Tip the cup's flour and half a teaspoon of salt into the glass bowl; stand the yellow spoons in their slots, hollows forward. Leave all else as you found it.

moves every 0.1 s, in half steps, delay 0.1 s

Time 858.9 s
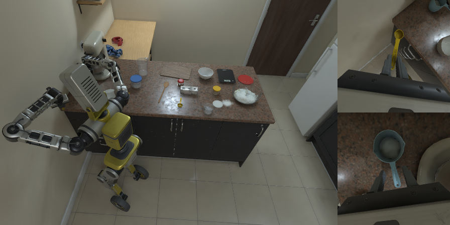C549 R327789594483598496480500598047e399729562 L322755479474589537582500557013e311710391

R512520503
R512530503
R504536502
R496536500
R494534497
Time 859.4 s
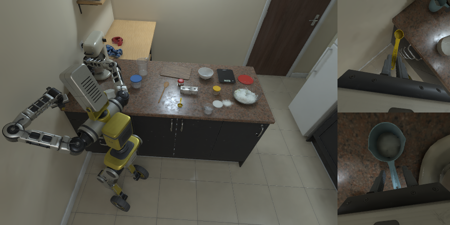C549 R328796595483599496480500598047e401732563 L322755479474589537582500557013e311710391

R496526498
R498512500
hold
R500500500
R500500500500498500460
R500500500502498500460e500490498
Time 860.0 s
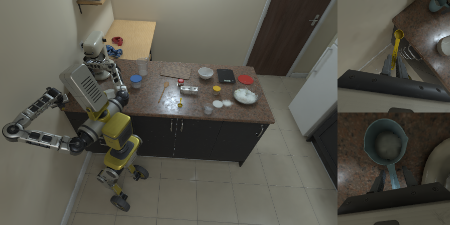C549 R327800594483598496480500598047e399734563 L322755479474589537582500557013e311710391

R500500500500500500460
R500500500500502500481
hold
hold
hold
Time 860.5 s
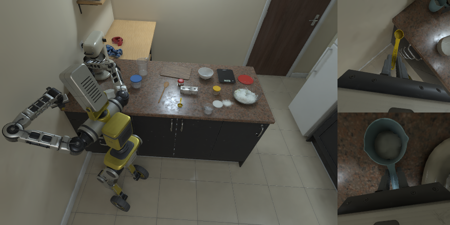C549 R327800594483599497480500598020e399733563 L322755479474589537582500557013e311710391

hold
R500486500
R500474500
R500466500
R500468500
R500468500498498500500
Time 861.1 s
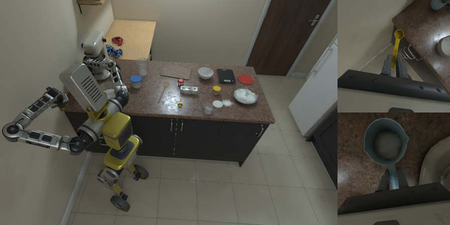C549 R327796595483599497480500598020e400731563 L322755479474589537582500557013e311710391

R498470500
R500480500
hold
R500500500
hold
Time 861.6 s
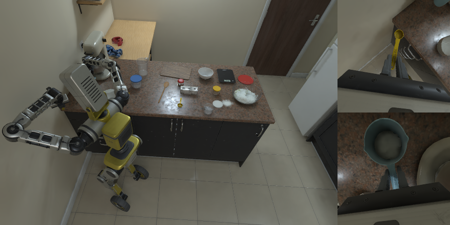C549 R327790595483599496479500598020e399729562 L322755479474589537582500557013e311710391

hold
hold
R511476487
R525452472
R534436463500500502500
R536430460
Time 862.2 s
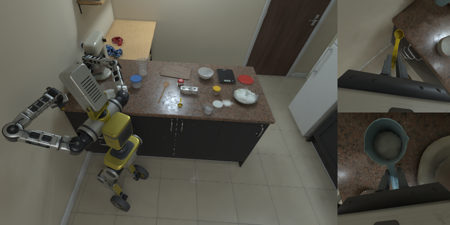C549 R330785592483599496479500598019e404726563 L322755479474589537582500557013e311710391

R538428460
R538426460
R536428460
R536430462
R532438467
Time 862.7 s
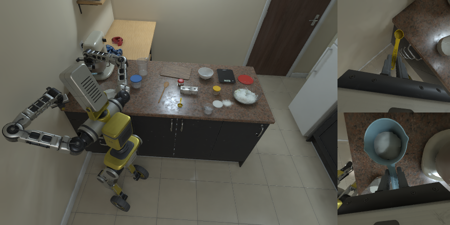C549 R340766581482598496479500598019e419719564 L322755479474589537582500557013e311710391

R525452472
R514474483
hold
R498498500500500500500
hold
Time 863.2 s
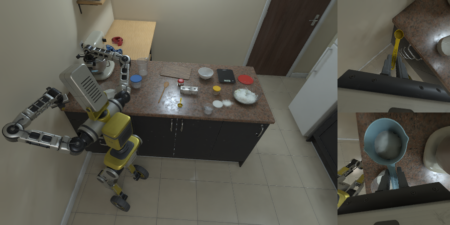C549 R345756575483598496479500598019e424716563 L322755479474589537582500557013e311710391

R500500500
hold
hold
B498500501
B493500503
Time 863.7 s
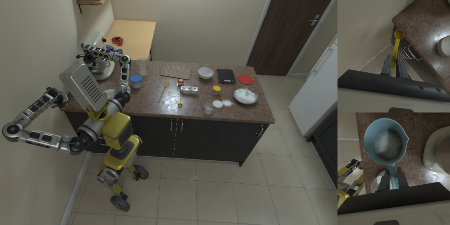C549 R345756575483598496479500598020e424716563 L322755479474589537582500557013e311710391

B488500505
B484500507
B479500510
B474500512
B470499513
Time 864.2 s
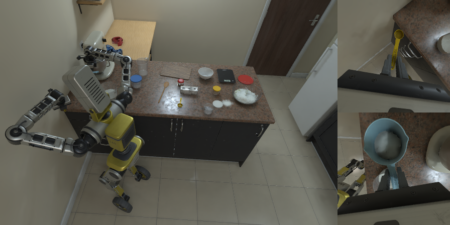C549 R348756571483598496477500597020e427716560 L327755474473589537581500558013e318710386

B466499514
B462499517
B458500519
B454500520
R500498498 B450499522
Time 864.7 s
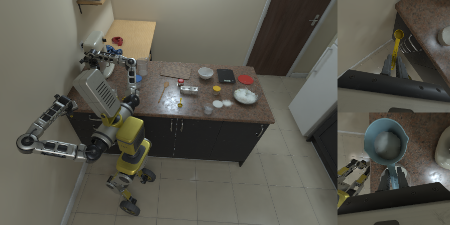C549 R358756559483598495471500596020e437716553 L343755461471589535578500563013e339710373

R500498500 B446498524
B443498525
B440499526
L500500498 B437499527
B435499528
